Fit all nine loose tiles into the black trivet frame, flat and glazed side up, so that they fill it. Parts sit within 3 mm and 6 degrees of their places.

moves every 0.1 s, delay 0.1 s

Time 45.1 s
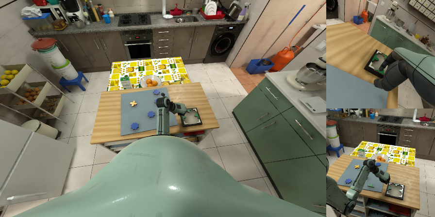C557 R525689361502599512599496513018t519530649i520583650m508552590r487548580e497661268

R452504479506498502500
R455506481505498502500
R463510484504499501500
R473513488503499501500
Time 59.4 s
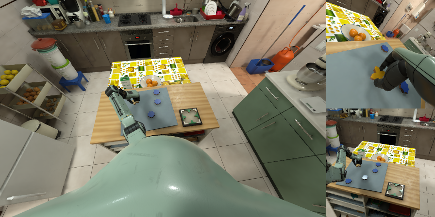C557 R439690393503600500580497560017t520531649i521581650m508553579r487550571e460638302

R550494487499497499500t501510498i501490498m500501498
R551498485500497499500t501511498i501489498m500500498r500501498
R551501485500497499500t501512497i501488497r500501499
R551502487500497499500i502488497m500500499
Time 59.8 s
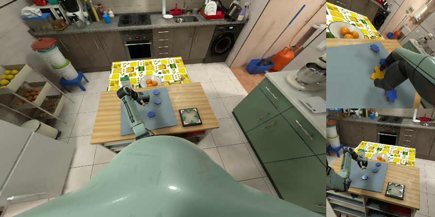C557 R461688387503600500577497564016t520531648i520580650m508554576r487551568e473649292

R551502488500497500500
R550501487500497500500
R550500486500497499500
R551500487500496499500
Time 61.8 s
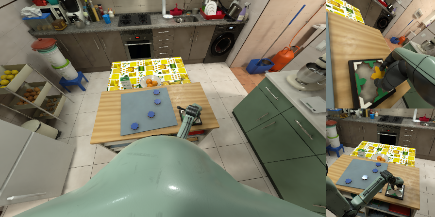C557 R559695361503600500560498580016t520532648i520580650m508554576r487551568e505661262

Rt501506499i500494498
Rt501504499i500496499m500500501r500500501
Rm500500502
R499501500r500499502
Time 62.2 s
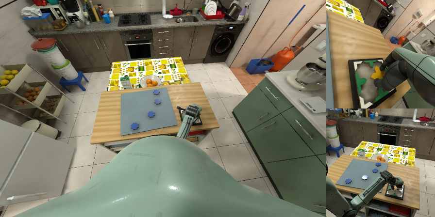C557 R559696361504600500561497580017t520531648i520580650m508554576r487552568e505662261

R499503500501501500500
R499504501
R500504501
R500504500
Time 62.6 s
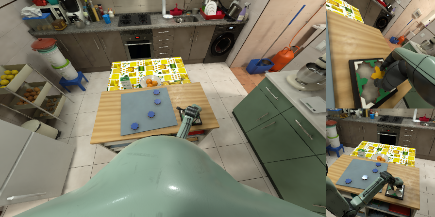C557 R559697361504600501561497579017t520531648i520581650m508554578r487551569e504662261

R500504500
R500504500
R500505500
R500505500
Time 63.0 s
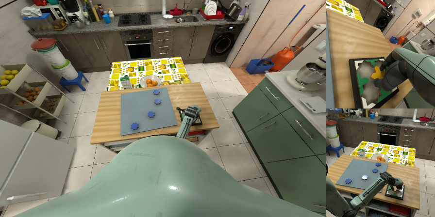C557 R559699361504600501561497579017t520531648i520581650m508554578r487551569e504662261

R499504499
R499504500
R500504500
R500503500
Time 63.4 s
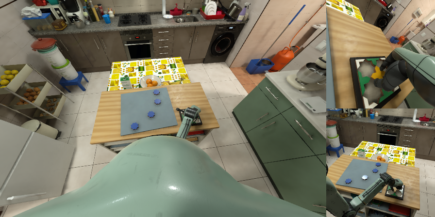C557 R558701361504600501561497579017t520531648i520581650m508554578r487551569e504662260

R500503500
hold
hold
R500500499t500505500i501495499m500500501r500500501
R500500498499499500500t500503499i501496499
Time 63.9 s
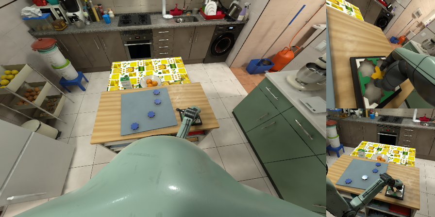C557 R559702361504600501561497579017t520531648i520581650m508554578r487551569e504662260

Rt500501500i500499500m500500501r500499500
Rt500499500i499500500m500500499r500500499
Ri499501500m500500499
Rt500499500i500501500
Rt500499500i500502500
Rt500496500i499503500
Ri499504500
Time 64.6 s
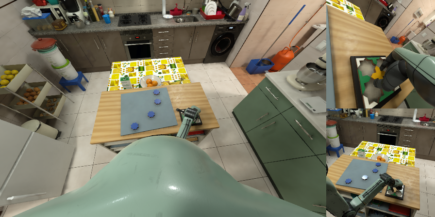C557 R559702361504600500561497580020t520529648i520583650m508554578r487551569e504662260

Rm500500501r500500501
Rt500499500i500502500m500499506r500498505
Rm500499508r500499506
Rm500499508r500499507
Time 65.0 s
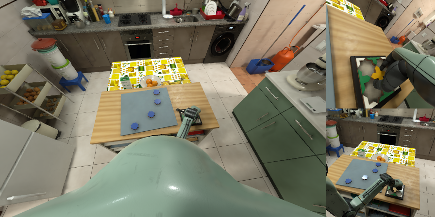C557 R559702361504600500561497580024t520526648i519586650m508553581r487550572e504662260

Rm500500503r500499506
Rm500500503
Rm500500503
R500499500r500500501
R500491500
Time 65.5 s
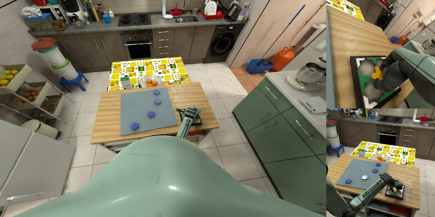C557 R559702361504600500561497580024t520526648i520587650m508552588r487548579e504662260

R499481502
R492474509500499500500
R483472517500497500500t500498500i500501500
R473479525500496500500t500494500i500505500
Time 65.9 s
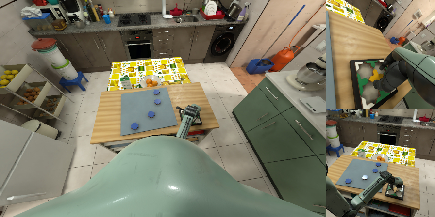C557 R557695362504600501560497580024t520526648i520587650m508552589r487549579e505661262

R465489531500496500500t500491500i500508500
R462495535500495500500t500489500i500510500
R462497536500495501500
R462498535500495501500t500496500
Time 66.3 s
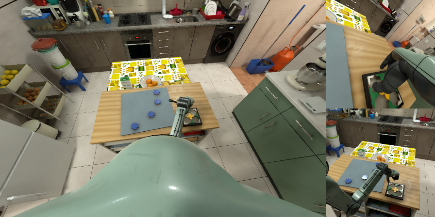C557 R543688376504600501555497584036t520518648i520595650m508552589r487549579e504660271

R463499534500495500500
R464499533501495500500
R464499533501495501500
R463500534501495501500
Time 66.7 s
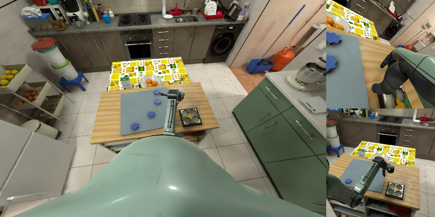C557 R527688391504600501548497588042t520514648i520598650m508552589r487549579e502656283

R463500535501496500500
R462499536501495500500
R462499536500495501500
R462500535500495500500
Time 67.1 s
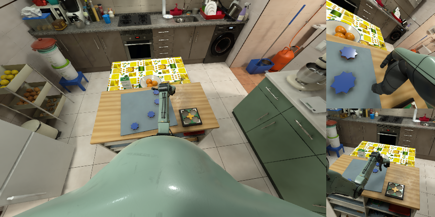C557 R510688407504600501542497591042t520514648i520598650m508552589r487549579e497650295

R462502534501495500500
R464504532502496501500
R467506530501496501500
R473510524501496500500
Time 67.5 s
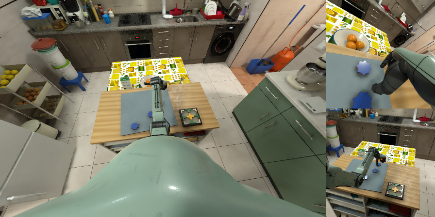C557 R494689423504600501535498594042t520514648i520598650m508552589r487549579e491641309

R481513518
R490513511501499501500
R496509505501499501500
R500506501
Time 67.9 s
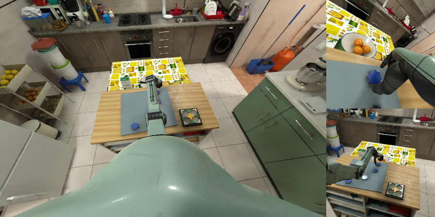C557 R484694432503600501532498595042t520514648i520598650m508552589r487549579e487632318

hold
hold
hold
R501504498
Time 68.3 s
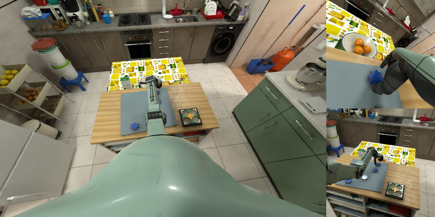C557 R484696432503600502531497595042t520514648i520598650m508552589r487549579e487632318

R501508496
R501510497
R500509499
R500506499
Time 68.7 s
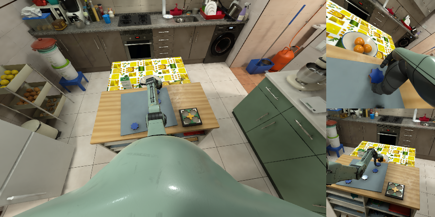C557 R484698431503600502531497595042t520514648i520598650m508552589r487549579e487633317

R500503500
R500502500
hold
hold
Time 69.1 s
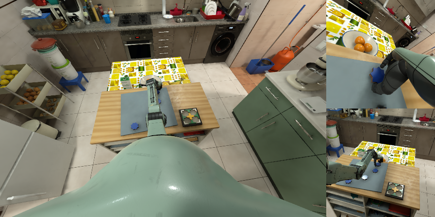C557 R484700431503600502531497595042t520514648i520598650m508552589r487549579e487633317

R500501500t500503500i500499500
Rt500507500i500495500
Rt500510500i500492500
Rt500511500i500489500
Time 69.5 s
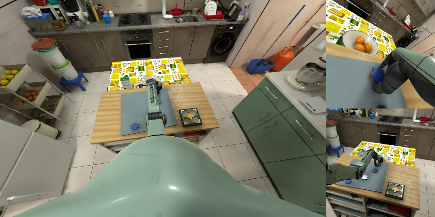C557 R484701431503600502531497595037t520518648i520596650m508552589r487549579e487633317

Rt499500500i500497500
Rt500502499i500496499m500500499r500500499
Rt501507499i501491499m500500497r500500497
Rt501513498i501489498m500500496r500500496
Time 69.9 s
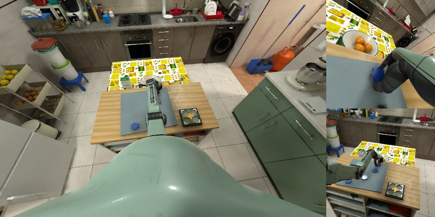C557 R484701431503600502531497595032t519520648i519591650m508552589r487549579e487633317

R500497500m500500496
R500494500t501514498i502487498m500500496r500500497
R501487499m500500496r500500497
R505481496m500500496r500500497
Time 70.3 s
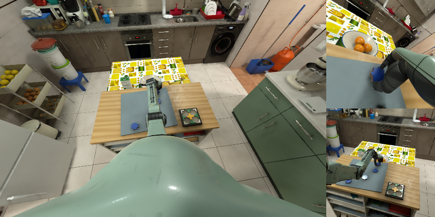C557 R484699431503600502531497595030t520522648i520590650m508552583r487549575e487633317

R516478489m500500496r500501497
R526478482m500500496r500501497
R535484475
R540492471499499500500m500501497r500501497
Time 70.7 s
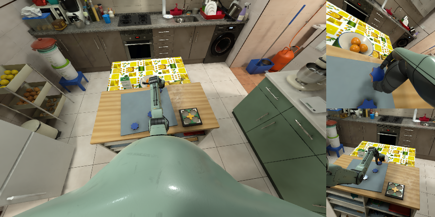C557 R493689425503600503531497595030t520522648i520590650m508552578r487550571e491639311

R545497468
R547498468499499500500
R547499468500499500500i501488498m500501499r500502499
R547500468500499500500
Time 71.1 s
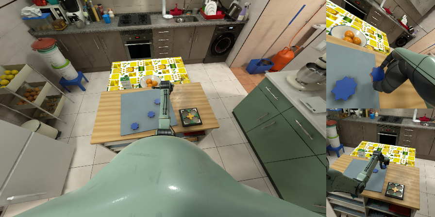C557 R512688411503600503530497595030t520522648i520590650m508553576r487550568e499648299

R546501468499499500500
R545500469
R545501470499499499500
R545501470
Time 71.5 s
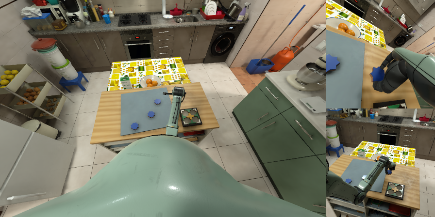C557 R532688397503600503528497596031t520522648i520590650m508554575r487552568e506654287

R545501470499499500500
R544501469
R543503470500499500500
R540507471
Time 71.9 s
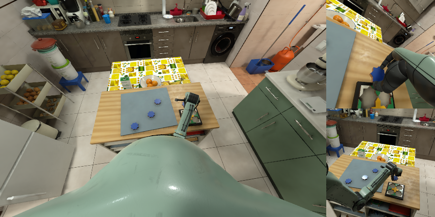C557 R552688383503600502527497596031t520522648i520590650m508554575r487552568e511656279

R534511476
R526513481
R516513488499499499500
R507511494
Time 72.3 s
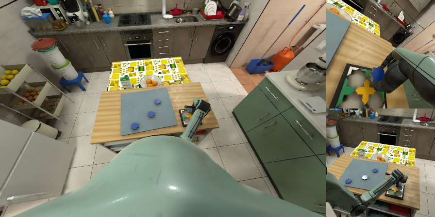C557 R566693373503600503526497597031t520522648i520590650m508554575r487552568e514658273

R502507498
R500502499
hold
hold
hold
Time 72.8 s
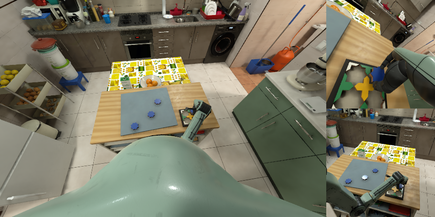C557 R567696372503600502525497597031t520522648i520590650m508554575r487552568e514658272

R500501500
R499503500500501500500
R499503500
R500503500
R500503499
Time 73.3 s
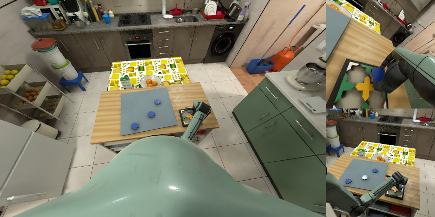C557 R567697372503600502526497597031t520522648i520590650m508554575r487552568e514658272

R500503499
hold
R500501500
hold
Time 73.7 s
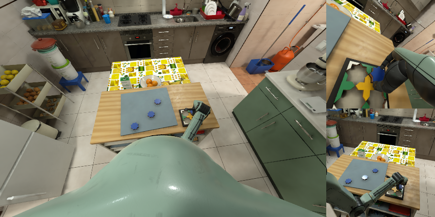C557 R567698372503600502526497597031t520522648i520590650m508554575r487552568e514658271

hold
Rt501511499i501490499
Rt500505500i500496500
Rt500499500i500501500
hold
Rt500499500
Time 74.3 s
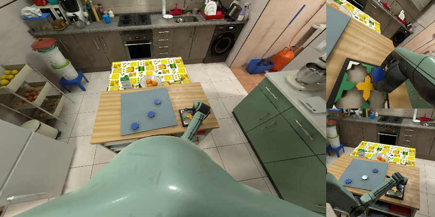C557 R567698372503600502526497597032t520521649i519592650m508554575r487552568e514658272

Rt500499500i500501500
Rt500498500i500502500
Rt500497500
Rt500498500
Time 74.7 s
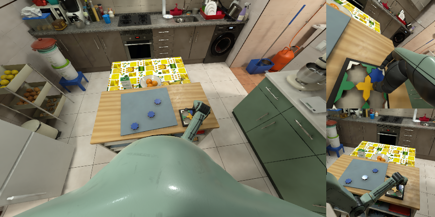C557 R567698372503600502526497597035t519520649i519593650m508554575r487552568e514658272

hold
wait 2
R500490499
R497480500
R485477507500498500500m500499506r500498505
